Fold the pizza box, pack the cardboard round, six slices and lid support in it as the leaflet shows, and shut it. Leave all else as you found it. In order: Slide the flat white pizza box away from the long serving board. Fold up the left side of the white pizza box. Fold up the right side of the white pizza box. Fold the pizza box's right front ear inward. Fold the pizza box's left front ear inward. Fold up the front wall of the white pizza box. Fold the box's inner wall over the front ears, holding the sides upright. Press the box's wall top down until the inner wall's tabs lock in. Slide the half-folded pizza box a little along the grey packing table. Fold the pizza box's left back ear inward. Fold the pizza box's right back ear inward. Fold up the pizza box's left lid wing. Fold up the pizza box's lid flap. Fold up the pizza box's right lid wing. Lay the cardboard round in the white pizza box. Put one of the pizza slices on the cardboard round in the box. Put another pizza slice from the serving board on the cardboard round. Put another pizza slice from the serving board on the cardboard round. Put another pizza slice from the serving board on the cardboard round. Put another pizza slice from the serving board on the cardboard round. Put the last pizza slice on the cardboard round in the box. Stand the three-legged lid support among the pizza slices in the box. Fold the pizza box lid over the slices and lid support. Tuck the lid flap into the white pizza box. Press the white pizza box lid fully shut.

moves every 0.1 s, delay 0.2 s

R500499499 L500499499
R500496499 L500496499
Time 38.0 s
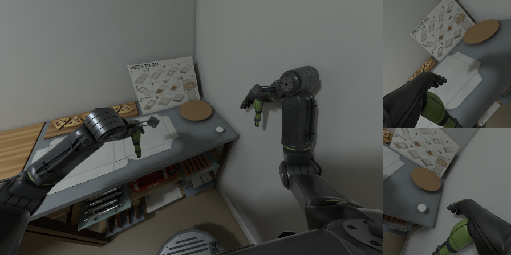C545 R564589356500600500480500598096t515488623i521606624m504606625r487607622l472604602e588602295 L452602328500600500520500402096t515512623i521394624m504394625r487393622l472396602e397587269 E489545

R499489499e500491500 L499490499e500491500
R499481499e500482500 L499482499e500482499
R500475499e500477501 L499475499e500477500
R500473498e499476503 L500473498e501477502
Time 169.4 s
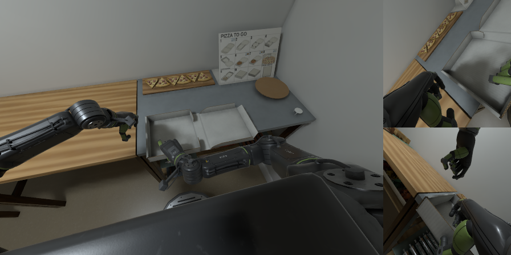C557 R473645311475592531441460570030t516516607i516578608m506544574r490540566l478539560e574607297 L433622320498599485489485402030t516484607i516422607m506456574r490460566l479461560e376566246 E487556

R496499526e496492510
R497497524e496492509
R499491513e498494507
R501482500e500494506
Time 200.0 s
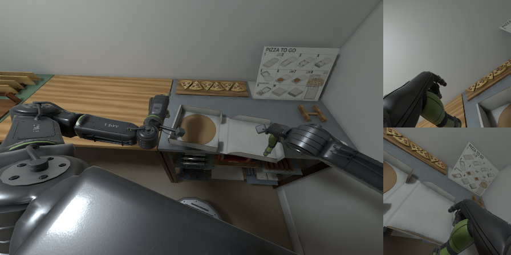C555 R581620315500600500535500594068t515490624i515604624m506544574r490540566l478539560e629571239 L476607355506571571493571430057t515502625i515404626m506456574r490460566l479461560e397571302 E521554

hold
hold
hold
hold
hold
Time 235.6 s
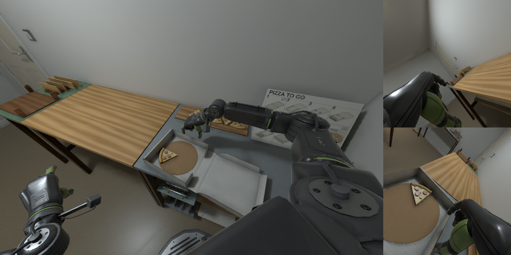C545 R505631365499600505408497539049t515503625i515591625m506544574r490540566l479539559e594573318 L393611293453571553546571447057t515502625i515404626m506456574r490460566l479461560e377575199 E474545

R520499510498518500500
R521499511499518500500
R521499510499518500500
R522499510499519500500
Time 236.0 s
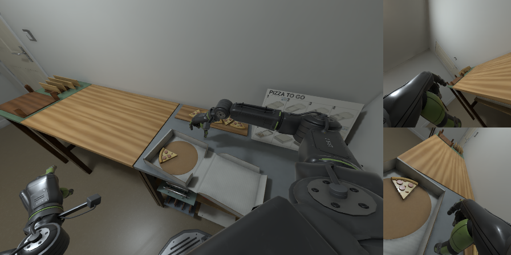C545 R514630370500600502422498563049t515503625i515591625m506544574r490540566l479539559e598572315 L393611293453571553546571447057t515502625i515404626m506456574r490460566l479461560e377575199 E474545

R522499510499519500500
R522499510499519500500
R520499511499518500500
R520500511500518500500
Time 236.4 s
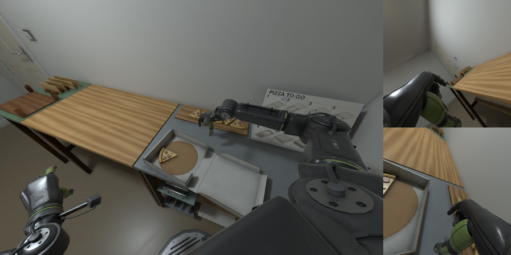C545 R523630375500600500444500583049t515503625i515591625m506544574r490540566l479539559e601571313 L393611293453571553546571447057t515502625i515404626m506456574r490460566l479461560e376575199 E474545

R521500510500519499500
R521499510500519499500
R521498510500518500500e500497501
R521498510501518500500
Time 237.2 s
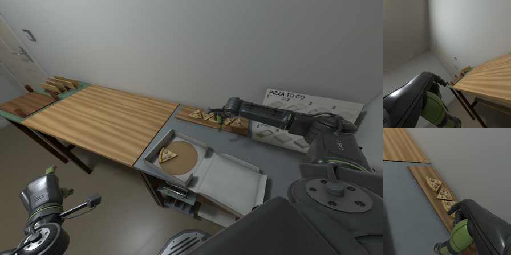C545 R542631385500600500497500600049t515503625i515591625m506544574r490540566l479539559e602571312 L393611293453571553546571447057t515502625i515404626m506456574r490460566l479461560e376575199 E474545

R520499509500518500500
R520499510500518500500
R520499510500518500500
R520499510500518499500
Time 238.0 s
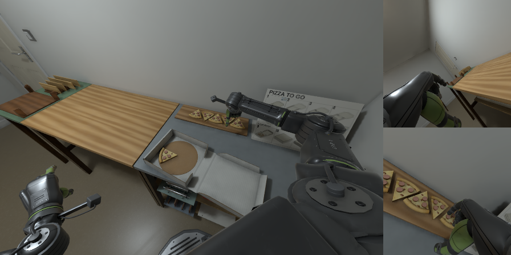C545 R560631395500600499552501585049t515503625i515591625m506544574r490540566l479539559e597573316 L393611293453571553546571447057t515502625i515404626m506456574r490460566l479461560e376575199 E474545

R521499509500518499500e489499508
R521499509500518499500
R519501509500518500500
R518508507500517500500
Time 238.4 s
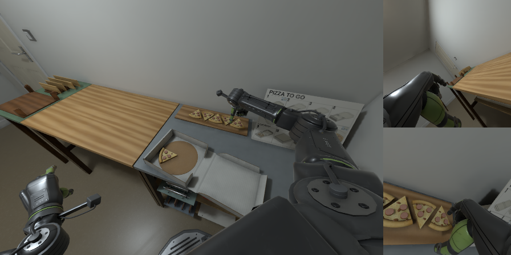C545 R570631400500600500574500568049t515503625i515591625m506544574r490540566l479539559e593573319 L393611293453571553546571447057t515502625i515404626m506456574r490460566l479461560e376575199 E474545

R515515505500514499500
R509512503501508499500
hold
hold
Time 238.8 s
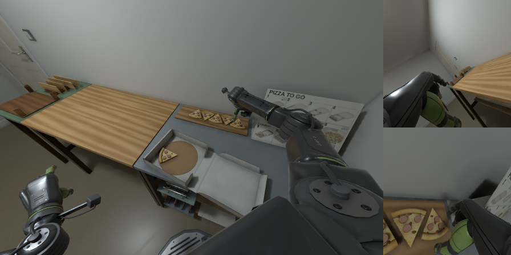C545 R577635403500600499587500549049t515503625i515591625m506544574r490540566l479539559e587576321 L393611293453571553546571447057t515502625i515404626m506456574r490460566l479461560e376575199 E474545

hold
hold
hold
hold
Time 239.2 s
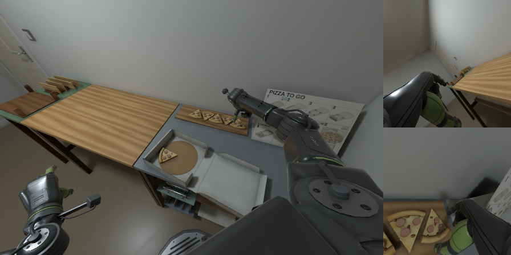C545 R578636403500600500588500548049t515503625i515591625m506544574r490540566l479539559e587576321 L393611293453571553546571447057t515502625i515404626m506456574r490460566l479461560e376575199 E474545

R499499499
hold
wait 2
R500512499t500495499i500505500
R501525499500501500500
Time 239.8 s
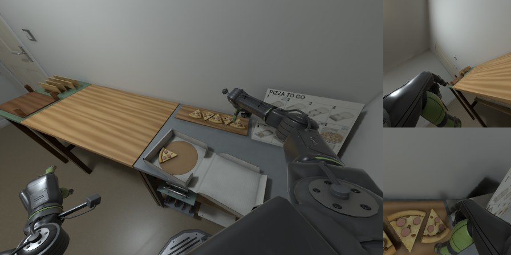C545 R577636403500600500588500548049t515503625i515591625m506544574r490540566l479539559e587576321 L393611293453571553546571447057t515502625i515404626m506456574r490460566l479461560e376575199 E474545

R500525499
R500518500500501500500t500498500
R500514500
R500510499
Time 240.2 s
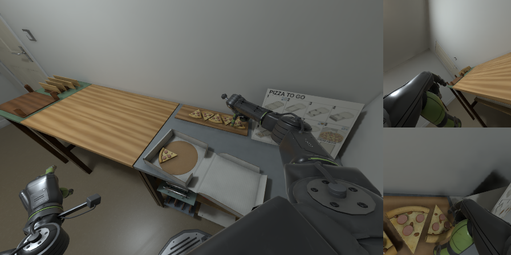C545 R577646404500600499588500547056t515498624i515596625m506544574r490540566l479539559e583580321 L393611293453571553546571447057t515502625i515404626m506456574r490460566l479461560e376575199 E474545

R500505498
R500500499
hold
hold
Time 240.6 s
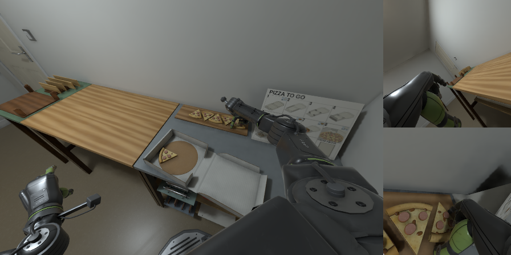C545 R577650404500600499588500547057t515498624i515596625m506544574r490540566l479539559e582582322 L393611293453571553546571447057t515502625i515404626m506456574r490460566l479461560e376575199 E474545

R500499499t500506500i500495500
R500500499
Rt500506500i500495500
Rt500506500i500495500
Rt500506500i500494500
Rt500502500i500498500
Rt500506501i500495501m500500498r500500499l500500499
R499501498m500500497r500500497l500500497
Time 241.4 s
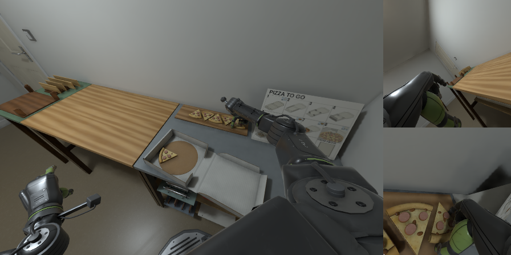C545 R577650404500600499588500547048t515504624i515590625m506544574r490540566l479539559e581582322 L393611293453571553546571447057t515502625i515404626m506456574r490460566l479461560e376575199 E474545

R499502498t501507500i501493500m500500497
R500500499t501506500i501493500m500500497r500500497
R500496499m500500497r500501498l500501498
R500489499
R500480499
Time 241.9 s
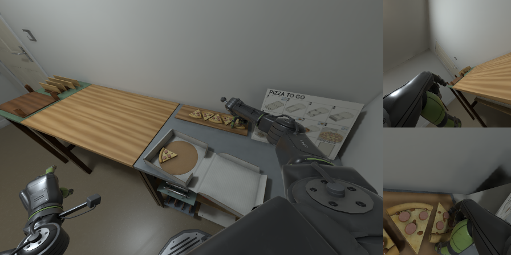C545 R577649404500600499588500547046t515505624i515589625m506544570r491540562l479540556e581582322 L393611293453571553546571447057t515502625i515404626m506456574r490460566l479461560e376575199 E474545

R499469498t500506500m500500498r499501498
R494461496e510483501
R482467486
R470479476
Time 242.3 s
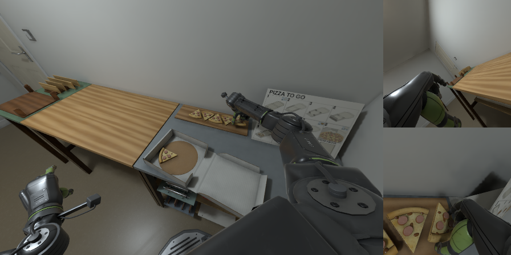C545 R576638403500600500588500547046t515506624i515589625m506544568r490541560l478540555e586577321 L393610293453570553546571447057t515502625i515404626m506456574r490460566l479461560e376575199 E474545

R461490469500501500500
R457496465
R454499464
R454499465e488507504
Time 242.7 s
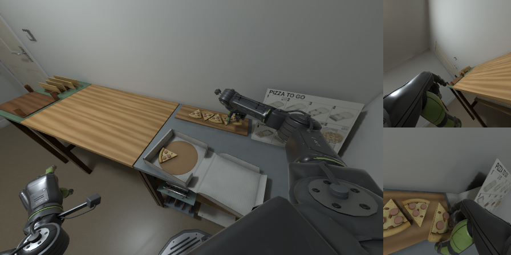C545 R561632391501600500589499546045t515506624i515588625m506544567r490541560l478540555e588577320 L393611293453571553546571447057t515502625i515404626m506456574r490460566l479461560e376575199 E474545

R455499466499501501500e485507505
R457499467e481509506
R456500467499501500500e478510506
R455499467e474503510
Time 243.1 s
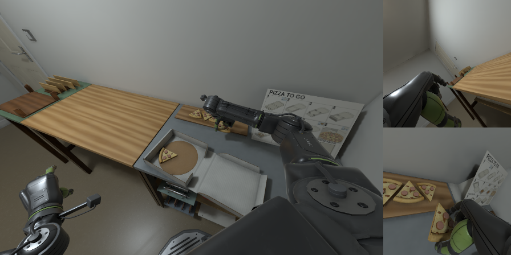C545 R541632376500600500589500546045t515506624i515588625m506544567r490541560l478540555e583580322 L393611293453571553546571447057t515502625i515404626m506456574r490460566l479461560e377575199 E474545

R454497468e472486516
R455497467e470477518
R457497467500501501500e467477516
R459497466e464481513
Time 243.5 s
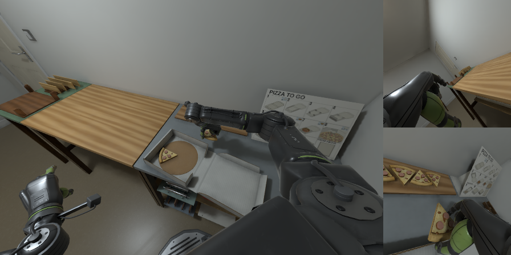C545 R522631362501600500589499545044t515507624i515588625m506544567r490541560l478540555e571576328 L393611293453571553546571447057t515502625i515404626m506456574r490460566l479461560e377575199 E474545

R459499466499501500500e460485510
R458500466e456489507
R457500466t501506500i500495500e454489504
R457500466499501501500e451486501
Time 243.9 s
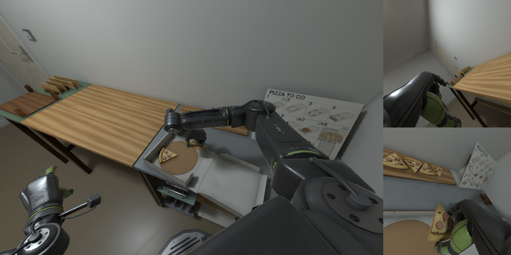C545 R503631347501600500590499544044t515507624i515588625m506544567r490541560l478540555e554570332 L393611293453571553546571447057t515502625i515404626m506456574r490460566l479461560e377575199 E474545

R458499467e451481498
R461501468e451482494
R469510474500500500500e456488491
R479521482e467502490
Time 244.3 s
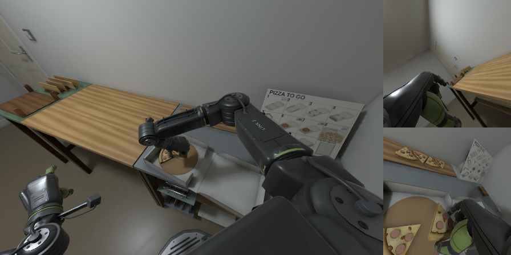C545 R485632332500600500590500543043t516507624i515587625m506544567r490541560l478540555e532562331 L393611293453571553547571447057t515502625i515404626m506456574r490460566l479461560e377575199 E474545

R490529491e482514492
R499533497e492519494
R502525500e496515496
R502515500e497510497
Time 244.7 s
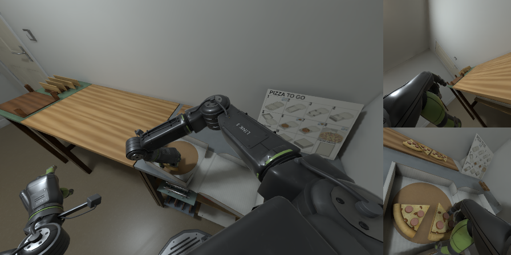C545 R479646327501600500590500543043t516508624i515587625m506544567r490541560l478540555e523567327 L393611293453571553546571447057t515502625i515404626m506456574r490460566l479461560e377575199 E474545

R501510500e499507498
R500507500500501500500e498504498
R498504502500504500500
R495500504500506500500
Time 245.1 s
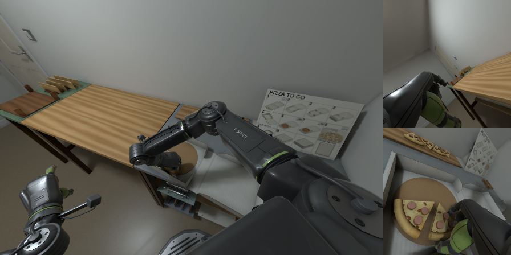C545 R479650327500600500591500542042t516508624i515587625m506544567r490541560l478540555e522570326 L393611293453571553547571447057t515502625i515404626m506456574r490460566l479461560e377575199 E474545

R495498504500507500500t499504500i500495500
R497499503500506501500
R499500501
R500501500t499505500i500494500
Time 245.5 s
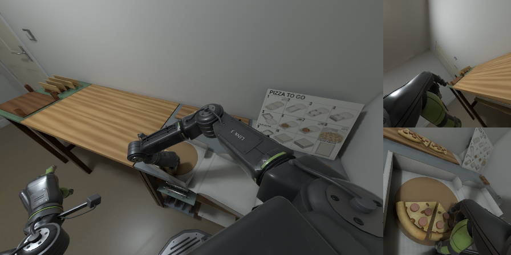C545 R476651329500600499594500533042t515508624i515587625m506544567r490541560l478540555e520571325 L393611293453571553547571447057t515502625i515404626m506456574r490460566l479461560e377575199 E474545

hold
hold
hold
hold
